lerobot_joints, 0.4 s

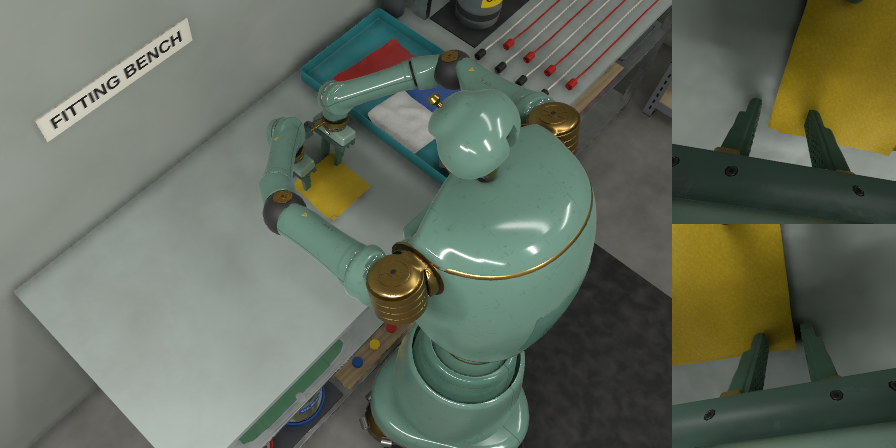R joints 85 17 -99 65 112 -80 -18, 592 -86 775, -6 13 -99, 100 -1 -6, 34. L joints 86 4 -101 52 115 -82 -20, 601 27 775, -6 -10 -99, -100 1 6, 45. Torso joints 287. Base. Camera -161 704 2330, 34 -36 -87, -72 -69 1
{"right_j1.pos": 85.1, "right_j2.pos": 17.1, "right_j3.pos": -98.8, "right_j4.pos": 65.2, "right_j5.pos": 111.9, "right_j6.pos": -80.1, "right_j7.pos": -18.3, "right_grip.pos": 31, "left_j1.pos": 85.6, "left_j2.pos": 4.3, "left_j3.pos": -100.5, "left_j4.pos": 51.7, "left_j5.pos": 115.1, "left_j6.pos": -82.2, "left_j7.pos": -19.6, "left_grip.pos": 41, "t1.pos": 287.3, "forward.pos": 0.0, "left.pos": 0.0, "turn_left.pos": 0.0}

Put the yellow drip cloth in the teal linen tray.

{"right_j1.pos": 85.3, "right_j2.pos": 18.9, "right_j3.pos": -99.5, "right_j4.pos": 69.5, "right_j5.pos": 107.8, "right_j6.pos": -77.3, "right_j7.pos": -16.1, "right_grip.pos": 26, "left_j1.pos": 85.6, "left_j2.pos": 4.3, "left_j3.pos": -100.5, "left_j4.pos": 51.6, "left_j5.pos": 115.0, "left_j6.pos": -82.1, "left_j7.pos": -19.6, "left_grip.pos": 41, "t1.pos": 287.2, "forward.pos": 0.0, "left.pos": 0.1, "turn_left.pos": 0.0}
